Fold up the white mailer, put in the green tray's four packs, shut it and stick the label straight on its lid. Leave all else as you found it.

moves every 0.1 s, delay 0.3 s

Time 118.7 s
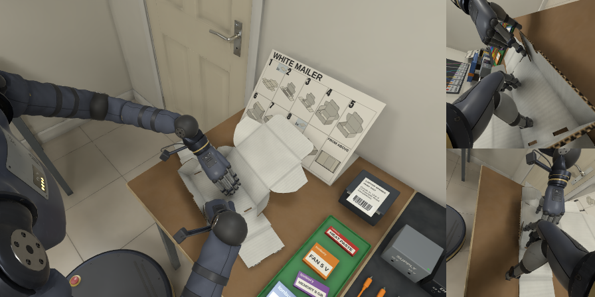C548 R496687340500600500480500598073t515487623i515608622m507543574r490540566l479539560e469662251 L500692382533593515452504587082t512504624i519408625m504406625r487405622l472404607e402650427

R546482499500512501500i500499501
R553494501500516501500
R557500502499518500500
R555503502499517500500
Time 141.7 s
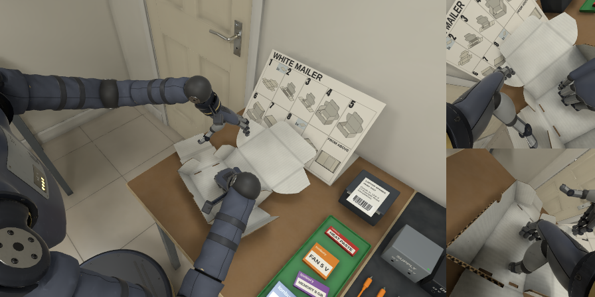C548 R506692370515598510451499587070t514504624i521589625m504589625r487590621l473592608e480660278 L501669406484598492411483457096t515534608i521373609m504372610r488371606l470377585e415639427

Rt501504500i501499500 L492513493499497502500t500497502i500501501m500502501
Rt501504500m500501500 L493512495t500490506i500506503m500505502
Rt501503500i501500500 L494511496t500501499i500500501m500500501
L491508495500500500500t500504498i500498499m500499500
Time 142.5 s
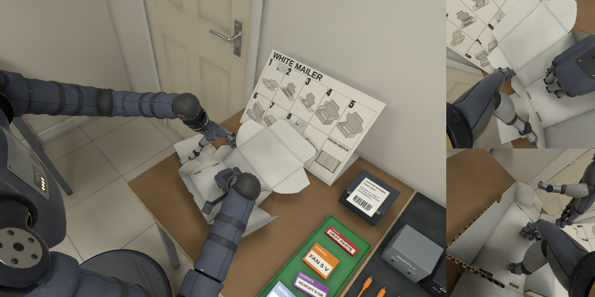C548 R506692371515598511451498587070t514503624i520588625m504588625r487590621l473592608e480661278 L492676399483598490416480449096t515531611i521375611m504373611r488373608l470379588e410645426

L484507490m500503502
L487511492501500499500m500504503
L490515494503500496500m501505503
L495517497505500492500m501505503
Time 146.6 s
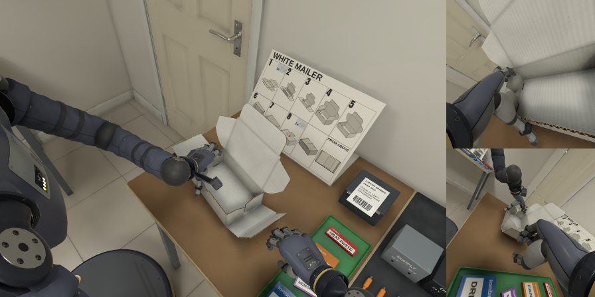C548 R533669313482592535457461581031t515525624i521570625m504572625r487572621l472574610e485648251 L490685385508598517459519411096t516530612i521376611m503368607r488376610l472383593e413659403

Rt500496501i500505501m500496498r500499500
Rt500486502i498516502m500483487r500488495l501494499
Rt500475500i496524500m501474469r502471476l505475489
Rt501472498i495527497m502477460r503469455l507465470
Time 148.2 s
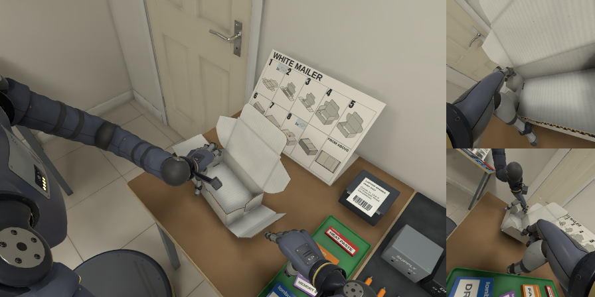C548 R534673318480592535455460580049t515503625i515589627m506544575r490540566l479539560e487649255 L490685385508598517459519411096t515530611i521376611m503367607r487374609l472383592e412659403

R489497527t500510500i500491500
R484490529t500509500i500489500
R483486529t500501500i500496500
R482486530t501514497i502484497m500500497r500500498l500500498
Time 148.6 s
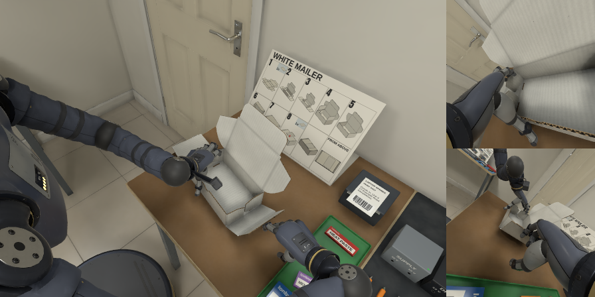C548 R532676326479592534453460578035t515514625i515583625m506544575r490540566l479539560e488650260 L490685385508598517459519411096t515530611i521376611m503367607r487374609l472383592e412659403

R482489530t502529491i503471491r500500497l500500497
R481495531t504537487i505464487m500500497l501500497
R481500531t499491502i498511503m500500502r500500502l500500502
R482508530i497525507m500500502r500500502l500500502
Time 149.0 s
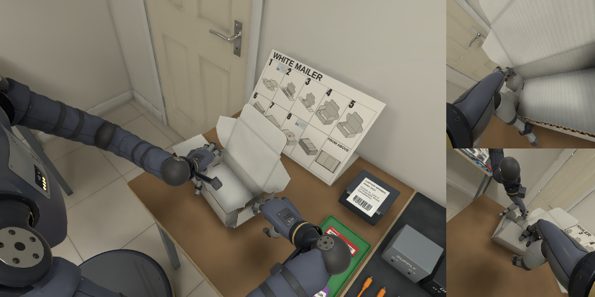C548 R525670338479592534452460578016t516525623i516568624m506544573r490540565l479539558e486652264 L490685385508598517459519411096t515530611i521376611m503367607r487374609l472383592e412659403

R484515527i497528506m500500502
R488519520i499518502m500500501r500500501l500500501
R493518513i499511501
R497512506i500505500
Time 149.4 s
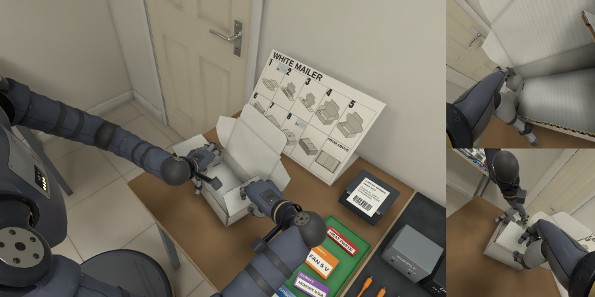C548 R516672352479592534453460578019t515524624i515573626m506544574r490540565l479539559e483657270 L490685385508598517459519411096t515530611i521376611m503367607r487374609l472383592e412659403

R500506502i500499500
Ri500496500
Ri501493500
Ri501492499
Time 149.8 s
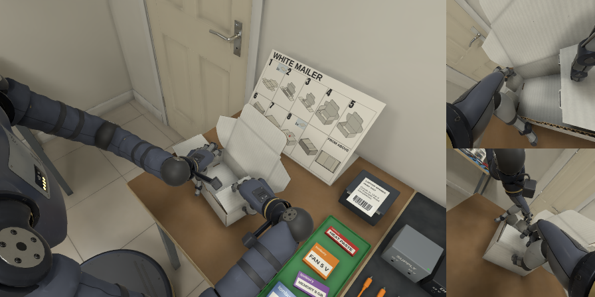C548 R514676355479591534453460578027t515522624i514583626m506544574r490540566l479539560e481659271 L490685386508598517459519411096t515530611i521376611m503367607r487374609l472383592e412659403

Rt501512498i502492499m500500499r500500499l500500499
Rt503526493i503478496m500500497r500500497l501500497
Rt502525493
Rt501521494i501483496m500500497r500500497l501500497 Lr501502501
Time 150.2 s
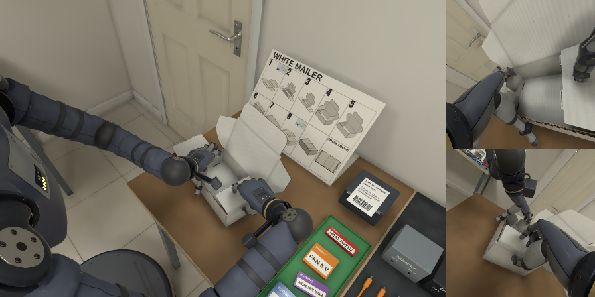C548 R514676355479591535453460578023t515523624i515578626m506544574r491540566l479539559e481659271 L490685386508598517459519411096t515530611i521376611m503367607r487374609l472383592e412659403

Rt501514497i500496499m500500497r500500497l500500498
Rt500507500i499504501m500500497l500500498
Rt500504500i499508501m500500497r499501498l500501499
R499501505l500501499
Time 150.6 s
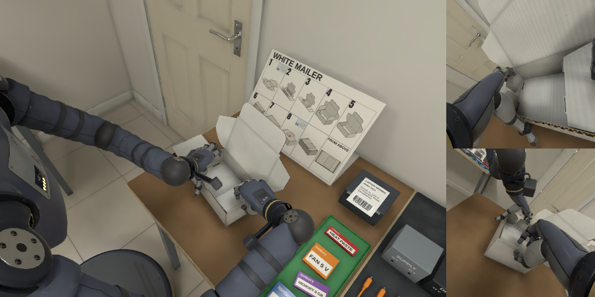C548 R514677354479592534453460578006t515533622i516564623m506544571r491540562l479539556e481658271 L490685385508598517459519411096t514530612i521376611m502367607r487374609l472383592e412659403

Rt501506498i500503500m500500498l500501499
Rt500505499i500502501r500501498l500501499
Rt500504499i500503500r500501499
R499503504i500502500m500500501
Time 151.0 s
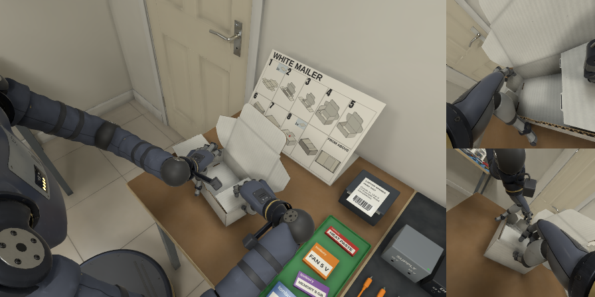C548 R514676354479592534453460579013t515530624i516571624m506544567r490541560l479540554e481658271 L490685385508598517459519411096t514530612i521376611m503367607r487374609l472383592e412659403

R500509504t500502499i499500500m500500503r500500502l500500502
R501514504498499499500t499500500i499498501m500500508r500499507l501498506
R501515503497499498500t499499500 Lt500498502m501507504
R501512501496500498500t500507499i501495500m500500504r500500504 Lt500497502i500501501r500502501
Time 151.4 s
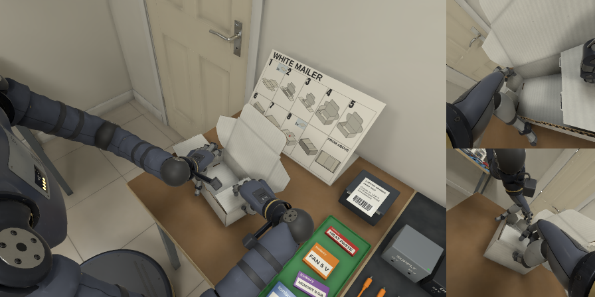C548 R514677354479592534453460578015t516529624i515573625m506544567r490541560l478541554e481659271 L490685385508598518459519411096t515530612i521376611m503367607r487374609l472383592e412659403

R502512499495500497500t501508498i501496499m500500499r500500499l500500499 Lt500496502
R502511499494500497500t501509498i501495499 Lt500496502i500502501
R502512499494500497500i501495499m500500498r500500498
R502512500495500498500t500503500i500495499m500500499 L502506502t501499501i500499500
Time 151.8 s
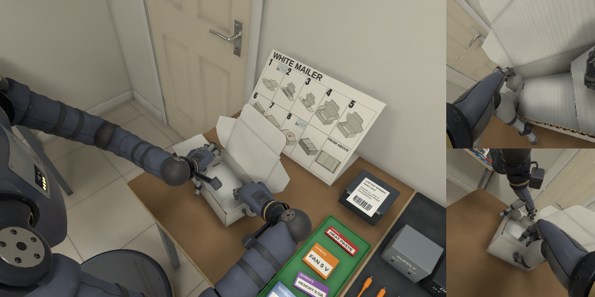C548 R515682354482594529451466580011t515531624i515571625m506543573r490540565l479539559e481658272 L490685386508598518459519411096t515529612i521377612m503368607r487375610l472383592e412659403

R501513500l500501499 Li500499500
R501515499498500500500r500500499
R501519499t500505499i500496500m500499502 Lt500499501m501507505
R501522499t501506498i501495499m500499502
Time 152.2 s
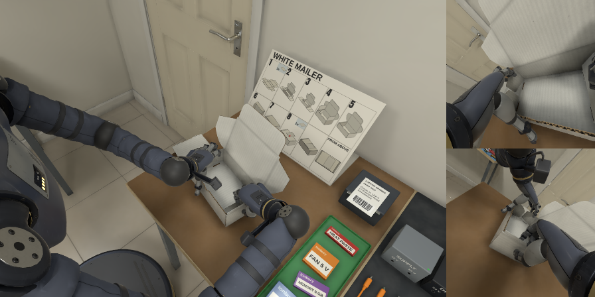C548 R515683354486596524450472582008t515534623i516569624m506544569r490540564l479539558e482658272 L489685385508598517459519411096t515527613i521377612m503367607r487375610l472383592e412659403

R502522498t501508498i501493499r500501499l501500499
R502522498 Lt500501499r500498498l499495495
Rt501510498i501492499m500498503 Lt500506496i500497499m500506505l499496496
R502521498t501511497i501491498r500500499l500500499 Li500497498m500507505l499496496
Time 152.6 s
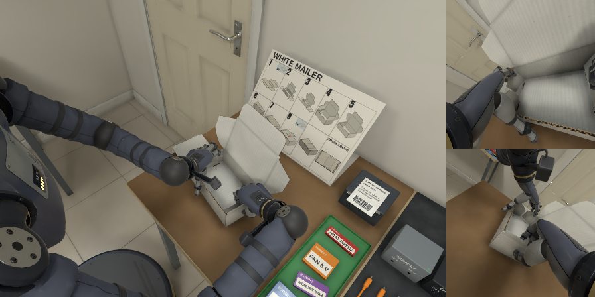C548 R515684354487596525449472581008t516534623i516567624m506546566r490541563l478540557e482658272 L489685386508598517459519411096t515527614i521377612m504368607r487376610l472383592e412659403

Lm500509506
Rt501513496i501490497m500497502r500500499 L503507502m500511507
R501522498t501514496i501489497r500500499l500500499 Lm500512507
R501521498t501515495i502488497r500501498 L503507502m500513507
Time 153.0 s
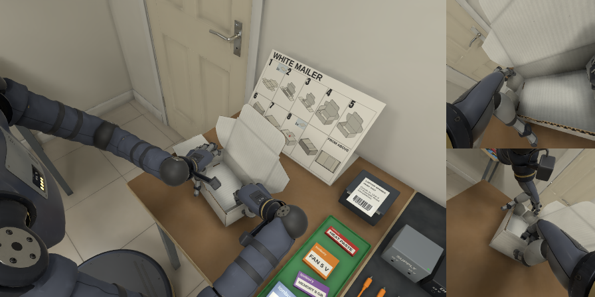C548 R515684354488596525449472581007t516534623i516566624m506547566r490541562l479540556e482658272 L489685386508598517459519411096t515532611i521374611m504367608r487374608l471378588e412659403

R501515498t501516494i502487496 Lm500514508
R501510499t502517494i502486496m500497502 Lm500515508
R501506500t502518493i502485495 L503508501496500503500m500516508
R501504500t502519493i502484495m500497501l500501499 L502508501m501516508
R501504500t502520492i502483494 Lm502517508
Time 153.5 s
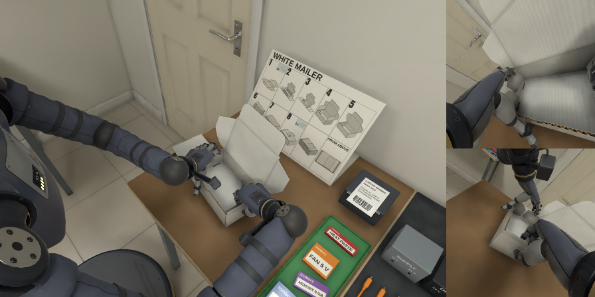C548 R515684354487596524449473582007t515535623i516566624m506547566r490542560l478540555e482658272 L489685386509598518459520411096t515533610i521374610m504369609r487374608l470378587e412659403

Rt502523492i502481494m500498500 Lm502517508
Rt503524490i503480493r500500499 Lm502518508
Lm502518508
Rt503526489i504478492m500499500l501500499 Lm502519508
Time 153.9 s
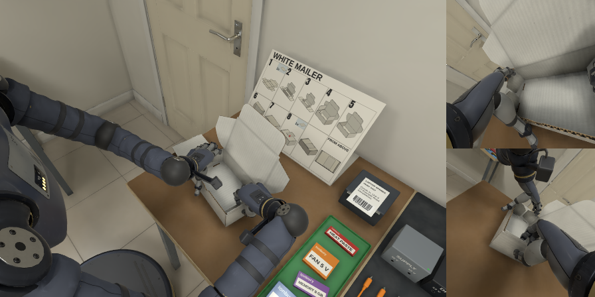C548 R515684354487596523449473582006t515534623i516565624m506546566r490542559l478541554e482658272 L490685386509598518459520411096t515533610i521374610m503370610r487374608l470378587e413659403

Lm502520508
R500505500t503527488i503476491m500499499r499501499
R501508500t503526489i503478491m500499498r499501498l500501499 Lm502520509
R501512500t503522491i504481493
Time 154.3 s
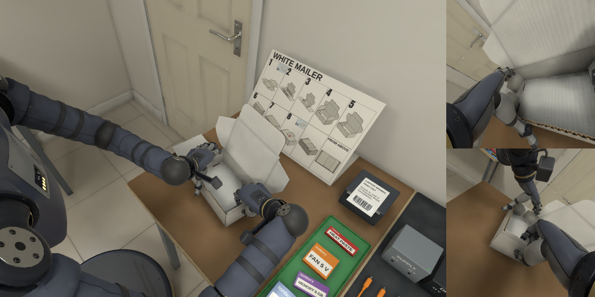C548 R515684354486596523450473582005t515535623i516564624m506546566r490542559l479541553e482658272 L490685386509598518460520411096t515533610i521374610m503371610r487374608l470378587e413659403

R501516500t503520492i503483494l500501499 Lm501520508
R501519499t503526489i504477491m500499499l500500499 Lm500519508
R501520499t504532485i505472487
R501521499t504532484i505471486
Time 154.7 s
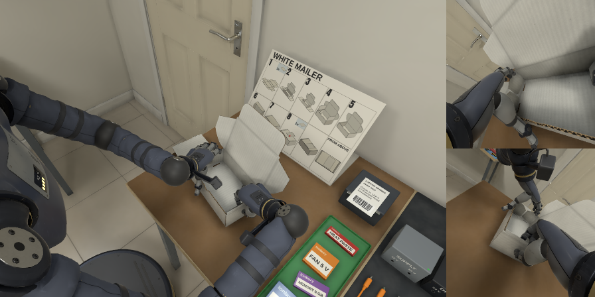C548 R515684354487596524449473582005t515536623i516564624m506546564r490543557l478542552e482658272 L490684386509598519459521411096t515533610i521374610m506373612r487374608l470378587e413659403

R501520499t504533483i505470486 Lm499519507
Rt505534483i506470486r500501499 Lm498519507
hold
Rt504529486i504474488 Lm498520507
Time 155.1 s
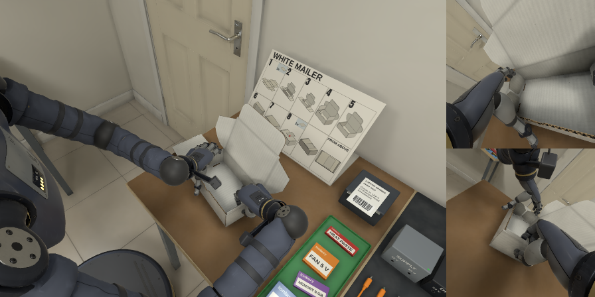C548 R515684354487596524449473582005t515536623i515564624m506547563r490543557l478542551e482658272 L489684386509598518459521411096t515533610i521374610m506373612r487374608l470378587e413659403

R501521499t502522491i503481493m500498500r500500499l500500499 Lm498520507
R501520499t502517494i503486496 Lm497520507
R501514499t502516494i503487496
R500509500t502523491i503480493l501500501
R500505500t504533484i505470486r500500501
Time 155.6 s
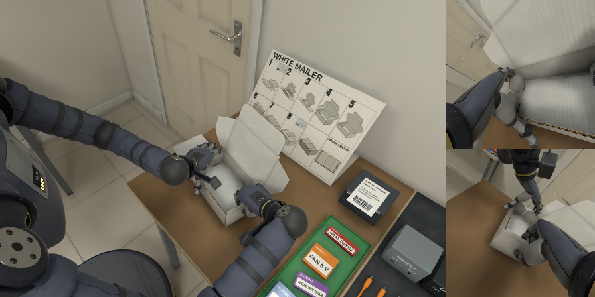C548 R515684354487596524449473582005t515536623i516564624m506548563r490543556l478542550e482658272 L490684386509598518459521411096t515533610i521374610m505373612r487374608l470378587e413659403

R500502500t504534483i505469485
Rt505534483i506468485
Rr500500499
hold
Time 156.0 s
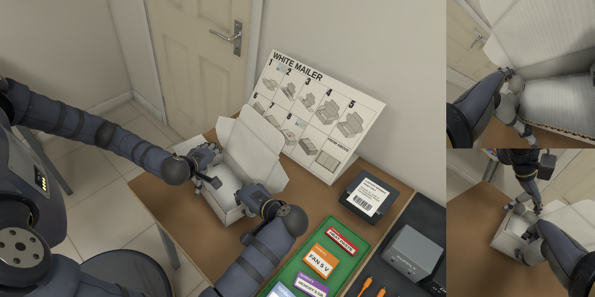C548 R515684353486596523450473582003t515537623i515564624m506547563r490543556l478542551e482658271 L490684386509598519459521411096t515533610i521374610m503374612r487374608l470378587e413659403

Rt505534482
Lm500519507
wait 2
L498511501495501503500
L498511501495502503500m501519507
R500502500 L498511501495503503500
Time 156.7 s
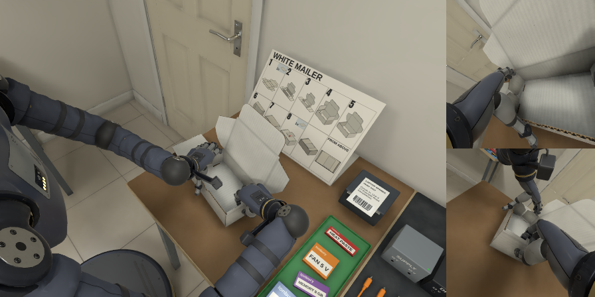C548 R515684353486596523450473582003t515537623i516564624m506546563r490543556l478542551e482658271 L490684386509598519459521411096t515533610i521374610m503374612r487374608l470378587e413659403

R501502499 L498511501m501518507
R502502498
R502502497
R503502496
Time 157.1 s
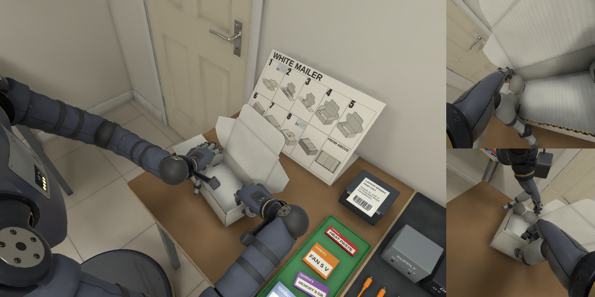C548 R515684353486596523450473582003t515538623i516564624m506546563r490543556l478542551e482658271 L490684386510598519457521412096t515533610i521374610m504375612r487374608l470378587e412659404

R503501496 L500511499495501504500m500517507
R503501496t505532483i506467483
hold
hold
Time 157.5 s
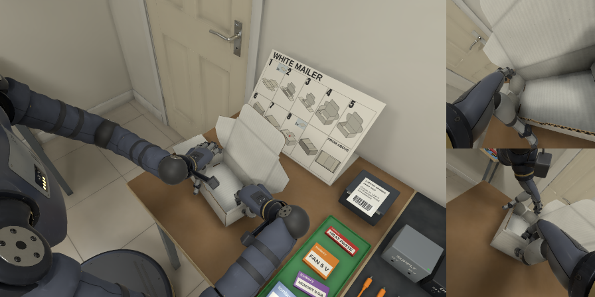C548 R515684353486596523449473582002t515539623i516565625m506546563r490543556l478542551e482658271 L489684387510598519456521413096t515533610i521374610m504374612r487374608l470378587e412659404

R502502497 L499510500494502504500m501516507
R502502498 L498510500493503504500
L497510500493503504500
L498510500494503504500
R502501498 L499511501
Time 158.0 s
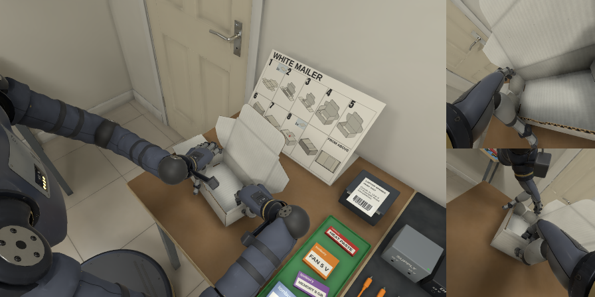C548 R515684353486596523449473582002t515539623i515565625m506546563r490543556l478542551e482658271 L489684387510598518455521413096t515533610i521374610m503374612r487374608l470378587e411659405

L499511501
hold
hold
Lm501516507
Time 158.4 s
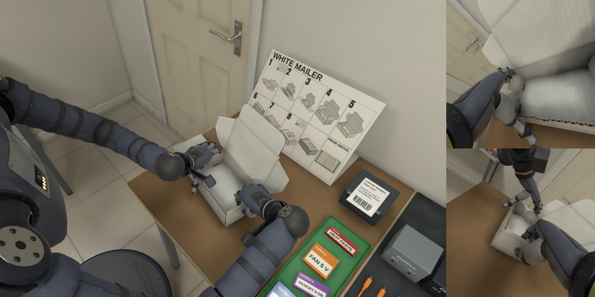C548 R515684353486596523450473582002t515539623i515565625m506546563r490543556l478542551e482658271 L489684387510598517452519414096t515533610i521374610m503374612r487374608l470378587e410659406

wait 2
R501506499
R500510499
R500514499499501500500 Lm501516507
R499518500497501500500
R499520500494500499500
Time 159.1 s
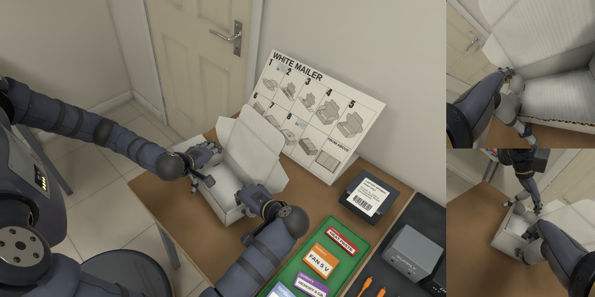C548 R515684353486596524450473582002t515538623i515564624m506547562r490543556l478542551e482658271 L488684387510598517452519414096t515533610i521374610m504374612r487374608l470378587e410659406

R499521500492500498500i506468485
R499522501490500497500
R499523501490500497500
R499523500493500499500 Lm499517507
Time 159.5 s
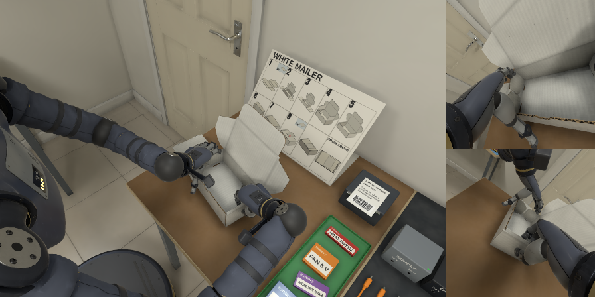C548 R515685353491598519449479583001t515538623i516563624m506547561r490543556l478542551e483657271 L488684386510598516452519414096t515533610i521374610m505373612r487374608l470378587e410659406

hold
R500522499
hold
Lm498518507
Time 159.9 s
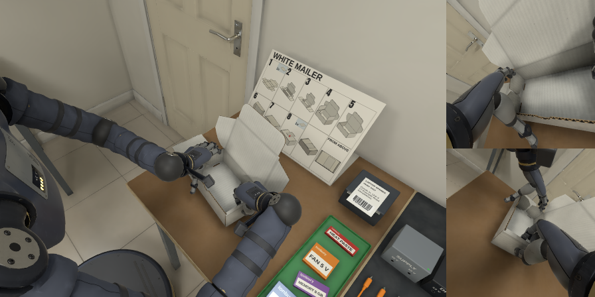C548 R515685353496599512449487585000t515539623i516561624m506546560r490543556l478542551e484656272 L488684386510598516452519414096t515533610i521374610m505373612r487374608l470378587e410659406

hold
Rt503525488i504478490m500499502
Rt501509497i501492498m500500501
Rt500503500i499500500m500497514r500497510l501497508
R500521499t502517494i502486495m500497512r500498508l501498506
R500521499t504531485i505473487m500499509r500499503l500499503
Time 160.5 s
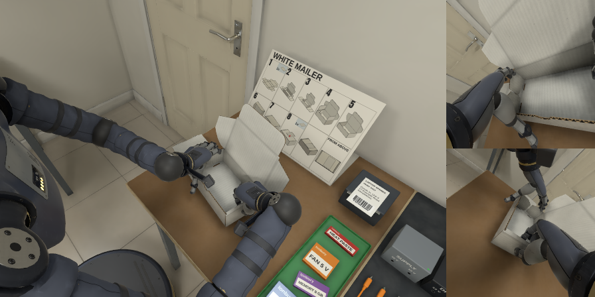C548 R515685353496599512448487585000t516538623i517561624m506546560r490543556l478542551e484656272 L488684386510598516452519414096t515533610i521374610m505373612r487374608l470378587e410659406

Rt505535481i506471485m500501504r500500497l500500498 Lm499518506
Rm500501501r500500497l501500498
R499521500496500502500m500500501r500500497l501501498
R499521500495500501500i505474486r500501497l501501498
